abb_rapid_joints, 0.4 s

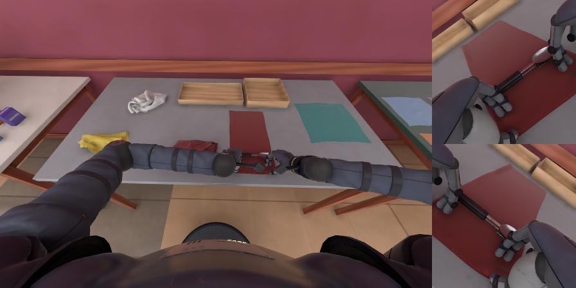R joints 67 75 -106 130 20 -43 82, 405 -236 15, -1 17 -99, 99 13 1, 25, tips 16 25 125, 24 64 126, 6 65 124, -10 40 66, -21 39 60. L joints 58 14 -94 111 20 -80 92, 412 -92 16, -3 -17 -99, -98 21 -1, 27, tips 15 -24 124, 24 -67 126, 7 -66 125, -10 -40 66, -21 -39 60. Torso joints 683. Base. Head 0 54. Camera 122 0 585, 58 0 -81, 0 -100 0
T_ROB_R: MoveAbsJ [67.4,74.9,-106.2,130.3,20.0,-42.7,82.2], vmax, fine, tool0;
T_ROB_R: g_MoveTo 24.6;
T_ROB_R: Set_thumb [15.6,24.8,124.7];
T_ROB_R: Set_index [23.7,63.8,126.0];
T_ROB_R: Set_middle [6.0,65.1,124.3];
T_ROB_R: Set_ring [-9.9,40.0,66.1];
T_ROB_R: Set_little [-21.2,39.1,59.7];
T_ROB_L: MoveAbsJ [58.3,14.3,-93.9,111.3,20.2,-79.9,92.1], vmax, fine, tool0;
T_ROB_L: g_MoveTo 27.0;
T_ROB_L: Set_thumb [15.2,-24.3,124.3];
T_ROB_L: Set_index [23.6,-66.8,125.6];
T_ROB_L: Set_middle [6.6,-65.6,124.7];
T_ROB_L: Set_ring [-10.0,-40.1,66.2];
T_ROB_L: Set_little [-20.9,-39.3,59.6];
Set_torso [683.3];
Set_base [0.0,0.0,0.0];
Set_head [0.0,54.4];

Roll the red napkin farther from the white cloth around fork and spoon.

T_ROB_R: MoveAbsJ [68.2,73.9,-106.1,128.8,22.6,-42.4,80.8], vmax, fine, tool0;
T_ROB_R: g_MoveTo 8.5;
T_ROB_R: Set_thumb [15.2,33.5,123.7];
T_ROB_R: Set_index [23.7,52.9,125.0];
T_ROB_R: Set_middle [6.0,58.5,125.1];
T_ROB_R: Set_ring [-9.7,40.0,66.3];
T_ROB_R: Set_little [-20.6,38.7,59.8];
T_ROB_L: MoveAbsJ [58.6,14.2,-93.3,110.0,21.2,-78.9,91.2], vmax, fine, tool0;
T_ROB_L: g_MoveTo 13.2;
T_ROB_L: Set_thumb [15.3,-31.0,124.4];
T_ROB_L: Set_index [23.6,-56.9,125.7];
T_ROB_L: Set_middle [6.5,-58.7,125.4];
T_ROB_L: Set_ring [-10.1,-40.2,66.7];
T_ROB_L: Set_little [-20.6,-39.4,59.7];
